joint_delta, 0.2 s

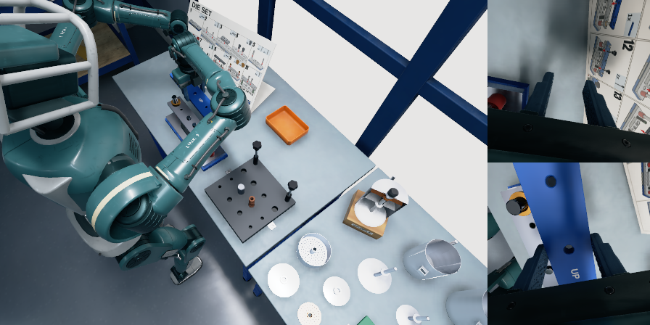R joints 99 -4 -98 77 -79 83 -4, 432 102 1025, 0 1 -100, 99 -12 0, 56. L joints 98 45 -109 86 96 -77 -57, 521 265 968, 0 0 -100, 99 -11 0, 40. Torso joints 443. Base. Camera 74 -530 1808, 33 34 -88, 73 -68 1

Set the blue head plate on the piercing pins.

R509535501580497494543490 L501501500503499500502500 B500500500
